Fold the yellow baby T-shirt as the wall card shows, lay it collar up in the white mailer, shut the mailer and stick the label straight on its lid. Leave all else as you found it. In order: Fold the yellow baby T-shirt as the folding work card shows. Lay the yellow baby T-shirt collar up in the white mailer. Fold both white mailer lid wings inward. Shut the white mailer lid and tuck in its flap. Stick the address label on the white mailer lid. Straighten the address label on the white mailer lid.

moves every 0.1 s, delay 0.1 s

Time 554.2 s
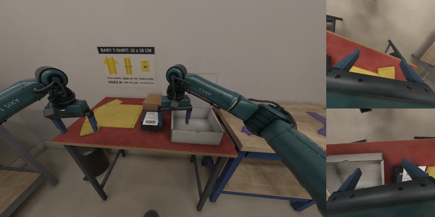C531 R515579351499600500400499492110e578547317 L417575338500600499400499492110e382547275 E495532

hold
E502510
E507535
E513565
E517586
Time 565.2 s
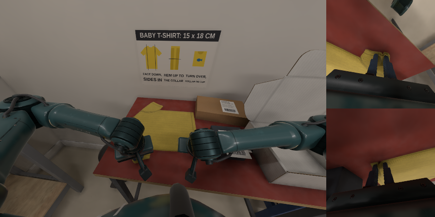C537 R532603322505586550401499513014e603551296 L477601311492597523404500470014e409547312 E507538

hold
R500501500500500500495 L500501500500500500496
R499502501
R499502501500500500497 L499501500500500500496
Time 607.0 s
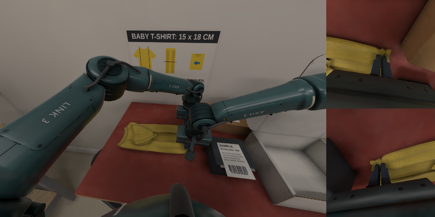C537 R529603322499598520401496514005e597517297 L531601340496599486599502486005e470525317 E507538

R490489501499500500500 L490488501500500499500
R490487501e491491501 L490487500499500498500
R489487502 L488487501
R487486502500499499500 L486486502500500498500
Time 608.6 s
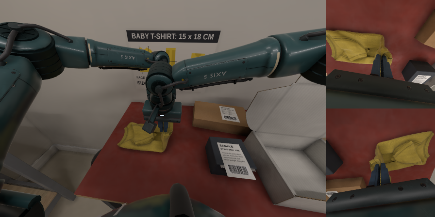C538 R503578324503598517401501513004e574506300 L504575342511598484598487486004e436510315 E507538

R489494501 L490493501
L497498500
L500500500500500500500
hold
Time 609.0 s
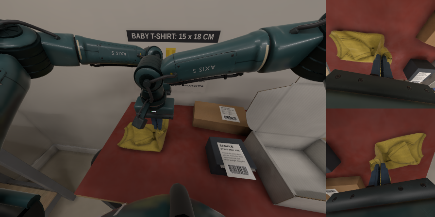C538 R499576325504598517401502513004e568504300 L500573343512598484598485486004e431509314 E507538

R500500500
hold
R494502500 L494502501500500499500e494498498
R486505500500500499500 L485505501500500497500
R481508501500500498500 L480507501499500496500
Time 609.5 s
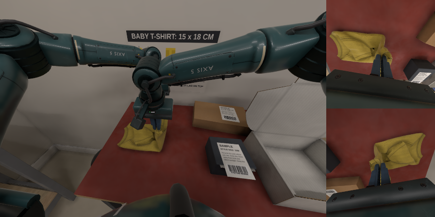C537 R497577325504598517401501514004e567504300 L498574343513598484598484486004e430509313 E507538

R480509502 L480509501499500497500
R481509502500500499500 L482510501500500497500
R482510502 L483511501500500497500
R482511502500500499500 L482512501499500497500
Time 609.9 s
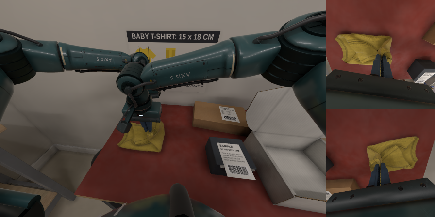C538 R489580325506598517401504514004e557507302 L490578344519597483597479486004e421511312 E507538

R482511502 L482512502499500497500
R482511501 L483512502
R484511502500500499500 L485512502500500498500
R485512502 L485512503500500497500
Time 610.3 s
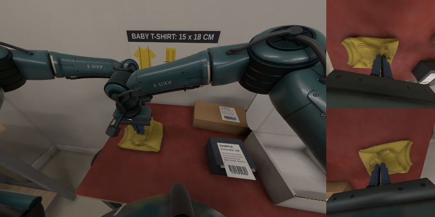C537 R481585326507598517401505514004e549511302 L482583344522596482596475486004e414515310 E507538

R485512501 L484511503500499497500
R486511500 L485510502500500498500
R487511501500500499500 L486510501500500498500
R488511501 L487510501499500498500
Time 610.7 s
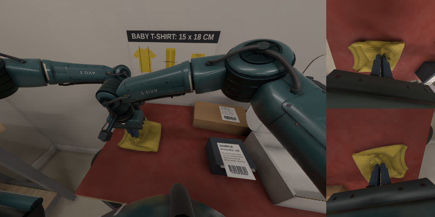C537 R475590327509598517401506514004e541515302 L476588345526595482595471487004e408519308 E507538

R489510500 L487510501499500498500
R490509501 L490509500
R491507501 L492507500500500499500
R494505501500500499500 L495505500
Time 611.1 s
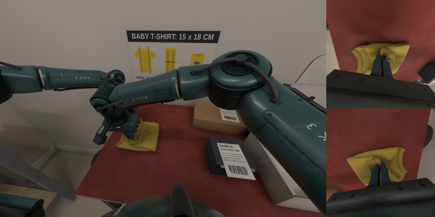C538 R470595327509598516401507514004e535519302 L471592345529594482594469487004e404523306 E507538

L497502500
hold
hold
R501499500501500501506 L502499500500500500506
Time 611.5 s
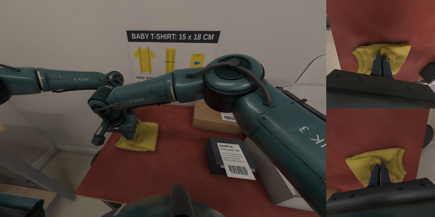C537 R469596327510598516401508514004e533520301 L469593345529594482594468487004e403523306 E507538

R501498500500500502516 L503498500500500500516
R502498499500499503500 L503497500500500501500
R502497499500500503507 L502497500501500504506e507491502
R501492499501500503500 L502494500501500507500
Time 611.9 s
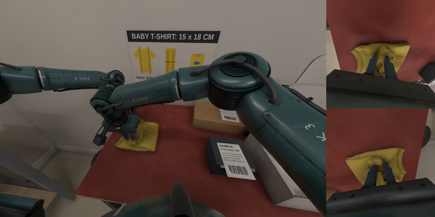C538 R470595327508598517401505513020e535520302 L470592345529594482594469487020e404523306 E507538

R501489499501500504500 L502490501501500508500
R502488501500500505500 L502488501501500509500
R503489503500500506500 L504489500501500510500
R505492502501500506500 L506491499502500511500
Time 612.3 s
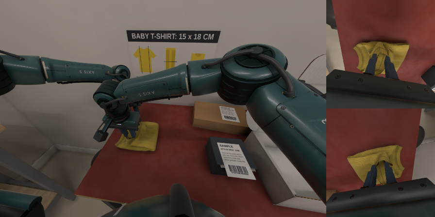C538 R470590327501598518401498514022e540517302 L472587346515597483597482487023e409517308 E507538

R507496501501500506503 L507493499502500511497
R510499500501500506500 L509497499501500510507
R514502499500500506492 L512501500501500510497
R517504499500500506500 L516503499501500511500
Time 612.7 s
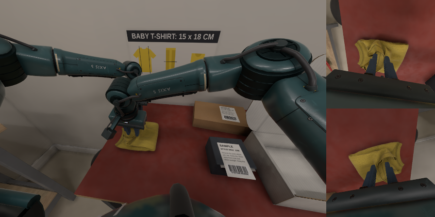C537 R474589328491598519402489513025e548515304 L475586345500599485599498487020e417512310 E507538

R517504499501500506490 L519504497501500511495
R514505499501500506500 L517506498501500510500
R511507498500500506500 L512508499501500509500
R507511498500500505500 L507512499501500507500
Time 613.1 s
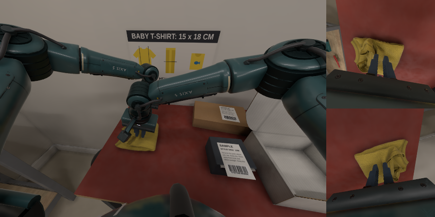C537 R480591327482596520403479513013e560515305 L483588345484598487598515487014e431510314 E507538

R504513500501500504500 L504514499501500506500
R502514501501500503500 L502514499501500506500
R501512501500500503503 L502512499501500505503
R498507500500500503500 L499508500501500504500
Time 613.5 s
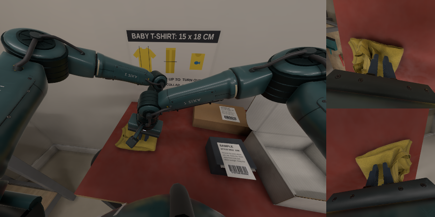C538 R482596327476595521405473513014e565518306 L485594344474596488596524487014e438512316 E507538

R495503500500500502495 L495503501500500502495
R489501501 L490501501
R484501502 L486501502e485505500
R480500502 L482500503501501501500e483506500
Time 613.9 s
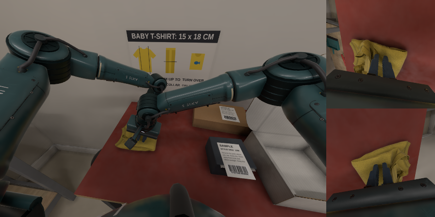C538 R478598327474594521405471513012e564520306 L482595344472595488595527487012e439513317 E507538

R479500502500500501500 L480501502e484502498
R480500501 L480501501
R480500501501500501500 L481501502
R481500502501500501500 L482501502
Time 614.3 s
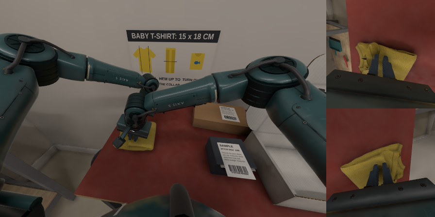C538 R470598328473594521405470513012e556522307 L473596345471595489595528487012e432514316 E507538

R482501502 L482501501500500501500e485504498
R483501503500500501500 L482501501e483508498
R483502503500500502500 L482501500e484506497
R484502502 L483501501500500501500
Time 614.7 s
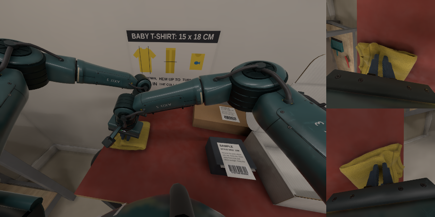C537 R462598329472594521406469513012e549524306 L466596346470595489595528487012e425516315 E507538

R485500501 L484500501
R487499500500500501500 L486500501
R488499499501500502500 L488500501
R491496500501500502500 L489496501
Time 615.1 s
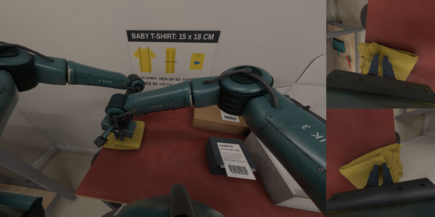C537 R455598329470593521406467513012e544526306 L458596346469595489595529487012e420516313 E507538

R492493500500500502500 L490492501
R494488500500500502500 L492487502
R496485500500500502500 L494484502
R499489500 L497489501
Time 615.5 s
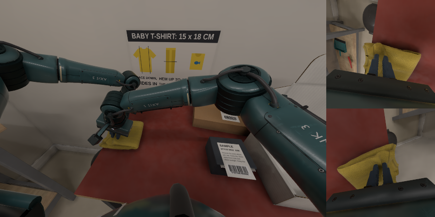C538 R452594329468592522407464513012e542526305 L454592347469595489595529487012e416515311 E507538

hold
hold
hold
R503496498500501500504 L494496503500500498504
R508492495499502498500 L488493505500500496500
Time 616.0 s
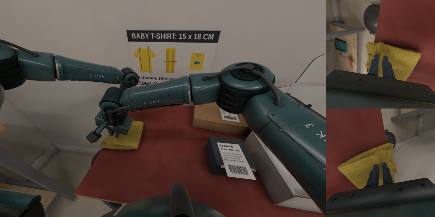C538 R452593329467592521408464513012e543524305 L454590347469595489595529487012e415514310 E507538

R515489493497505496500 L481489506501500492500
R520489492495508495504 L477487507502500488504
R522490493494510495500 L474489507502500485500
R521492495493512495505 L475493505502500484504
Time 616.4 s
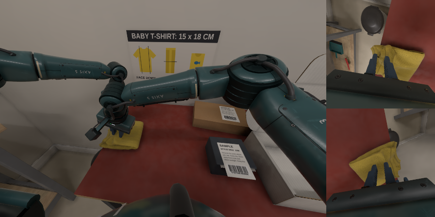C538 R458588326473594520407469521020e546520305 L446586349481598491597518487020e406514305 E507538

R519497498493514495500e505491498 L477497503501500484500
R517500499494514495506 L480499502501500485505
R516501501494515496500 L481501500501500487500
R515501503495515497506 L483502499501499487504
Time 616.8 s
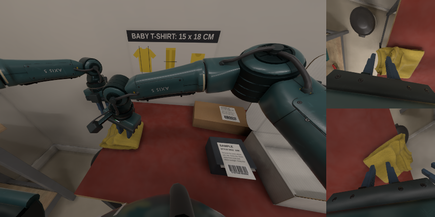C537 R467587325483597515412479542031e548516304 L436584351505600493599495487029e392520295 E507538

R514501504495515497500 L485502498501499488500
R513501505495516497506 L485502496501499488504
R513501505496516497500 L486501495500499488500
R513501505497516498506 L487501494500499489505
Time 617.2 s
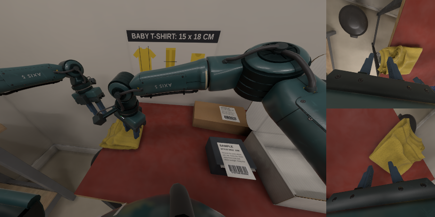C538 R474587326491599510424486563043e550516304 L429584350524597495596476488037e384525287 E507538

R512501506497516498500 L488500495500499489500
R511502506497516498506 L489500495500498488504
R510502506497516498500 L491501494500498488500
R509501507497516499506 L493501494500499488505
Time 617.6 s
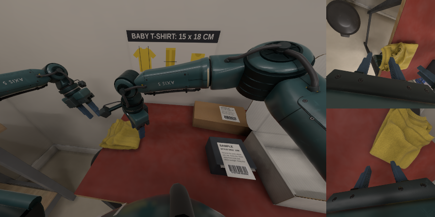C538 R479588328496600507441492580055e551516304 L423584348541591496591459490046e379530281 E507538

R508502507497516499500 L495502494499499487500
R507503507498516499507 L496503493499499486504
R505504506498516500500 L497505493499499486500
R505505507498517500507 L499506492499498486504
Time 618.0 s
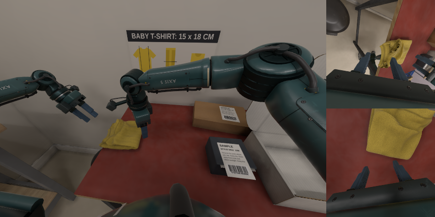C538 R483589331499600503462496593068e552517305 L421585345558581496581442492055e377534276 E507538

R505507508499517500500 L499509492499498485500
R505508508499516500506 L498511492499499485504
R505510507499515500500 L499513492499499484500
R504511506500515500503 L500513492499499484504
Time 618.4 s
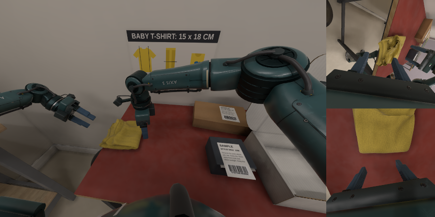C537 R485591334500600501487499599081e552518305 L420588341575566497566425494063e375537273 E507538

R503513505500513500500 L499513493499499484500
R501514503500509500500 L500512494499499484500e502506508
R497516503500505500500 L507512495499499484500e504506510
R495517503500503500500 L514510496499500484500
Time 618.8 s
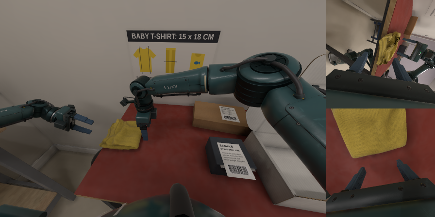C537 R486596336500600501505499600084e552521306 L419593339587549497549413496067e375541274 E507538

R494515502500502500500 L516508496499500488500
R494510501500501500505 L514504497500500492505
R496505500 L509501498500500496500
hold
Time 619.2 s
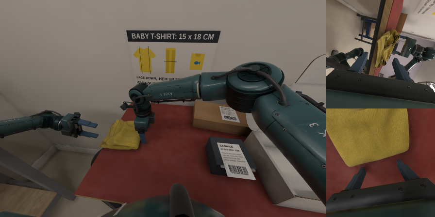C538 R484603337500600501510499599088e548525306 L425597337596528497528404497070e377544277 E507538

R500500500500500500497
hold
hold
hold
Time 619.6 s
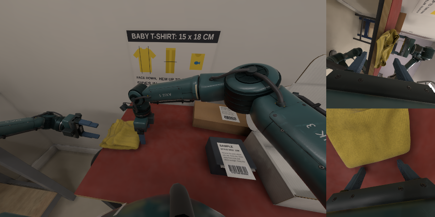C538 R483604336500600501510499600086e548525306 L426597337596528497527404497072e377544277 E507538

L500500500500500500503
hold
L500500500500500500494
hold
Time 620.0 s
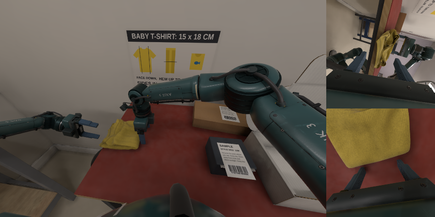C538 R483604336500600501510499600086e548525306 L426597337596528497527404497075e377544277 E507538

R500501499 L505501499500500500497
R498502498500499500500 L515502499500501499500
R497503498 L522502498
R496502499500499500500 L525501497
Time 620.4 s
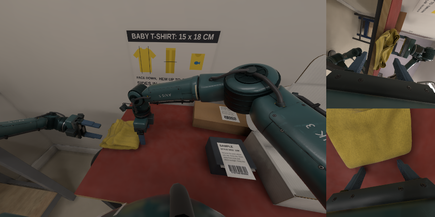C537 R483604336500600501509499600086e548526306 L430598336596527496527404497072e377544277 E507538

R496501500 L523500497
R496500501 L518500498
R495501501 L512500498
R493501500 L507499499
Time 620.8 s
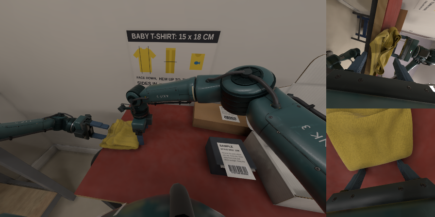C538 R481605336500600501509499600086e546526306 L439598335596527496527404497072e377544277 E507538

R491500501 L503499499
R491500502 L501498500
R491501501 L500498500
R491501501 L500498500
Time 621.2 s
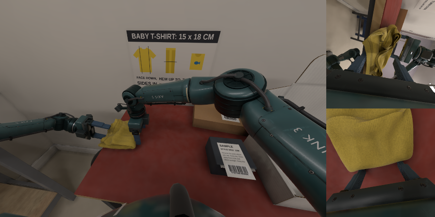C538 R478605337500600501509499600086e542528306 L441598335596527496527404497072e377544277 E507538

R492500501
R493500501 L500498500
R495500501
R496500501
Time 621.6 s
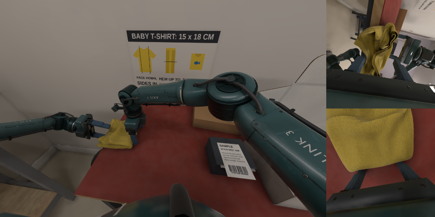C538 R474605337500600500509500600086e539529305 L441597335596527496527404497072e377544277 E507538

R497500501
hold
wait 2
R500500500
R502496499 L499500501500500500490
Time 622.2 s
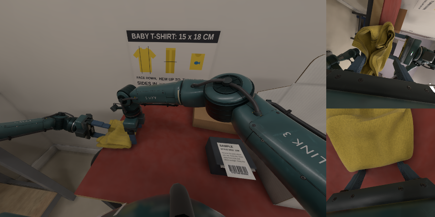C538 R473605337500600501508500600086e537530304 L441597335596527496527404497072e377544277 E507538

R505489498 L499501500
R509483497500499500497e512481499 L499501500501500500480
R513480495500497500500e516479500 L498501500
R517478493500493500492e522481501 L498500500500500500488
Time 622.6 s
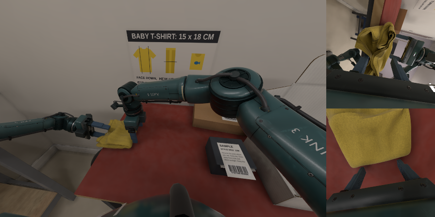C538 R475601336500600501508499600086e540525304 L440597335596527496527404496054e377544277 E507538

R521477491500489500500 L499500500
R523476489500487500486 L499501500500500500488
R525475487500486500500 L498501500
R527476485500485500494 L498501500500500500488
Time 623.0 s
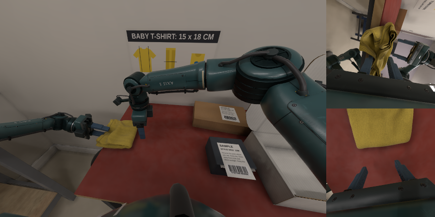C538 R484591333499600501493499600072e551517305 L440597335596527496527404496033e377544277 E507538

R529479485499484499500 L498501500
R530482486499483499495 L499503500500500500490
R530484486500482500500 L499504500500500500490
R530486487500482500495 L499504500500500500494
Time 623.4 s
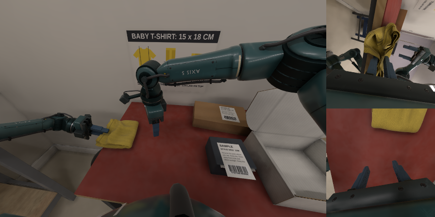C538 R497581327499600501469499595061e566510303 L439598335596527496526404496013e377544277 E507538

R529487488499483499500 L499505500500500500494
R527489489499485499497
R525492490500487500500 L500502500
R523493491500488500497
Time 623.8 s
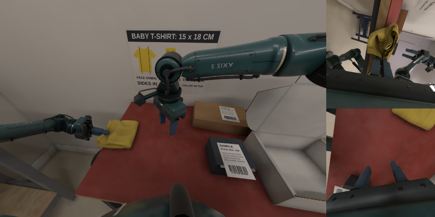C538 R509575322499600501446499584053e580508299 L438600335596526496526404497006e377545278 E507538

R520494492499489499500 L500501500500500500490
R514496494499493499500e512496493
R506499497500497500500 L500500500
hold
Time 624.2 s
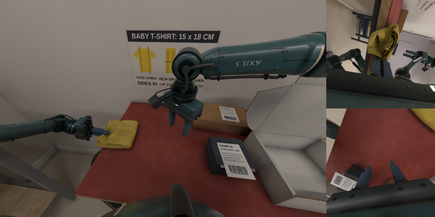C538 R518573318499600501433499575050e589507296 L438600335596526496526404497005e377545278 E507538

hold
R506498499499499499500 L500496500500500503500
R511495497498496499500 L500491500500500507500
R515493495499494500500 L502486500501500510500
